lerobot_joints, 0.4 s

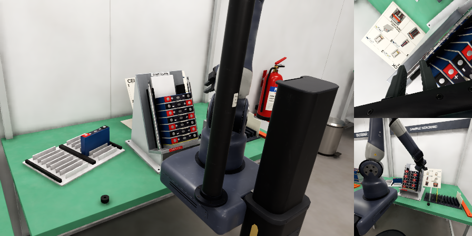R joints 52 19 119 88 34 -6, 412 -245 325, 77 -8 -63, -53 47 -70, 26. Torso joints 589. Base. Camera -484 636 704, 71 -58 -40, -60 -80 8
{"j1.pos": 51.7, "j2.pos": 19.0, "j3.pos": 119.4, "j4.pos": 88.2, "j5.pos": 33.9, "j6.pos": -6.3, "grip.pos": 23, "t1.pos": 589.3, "forward.pos": 0.0, "left.pos": 0.0, "turn_left.pos": 0.0}

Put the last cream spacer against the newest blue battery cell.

{"j1.pos": 58.3, "j2.pos": 29.6, "j3.pos": 106.2, "j4.pos": 76.1, "j5.pos": 36.3, "j6.pos": 12.9, "grip.pos": 20, "t1.pos": 589.3, "forward.pos": 0.0, "left.pos": 0.0, "turn_left.pos": 0.0}
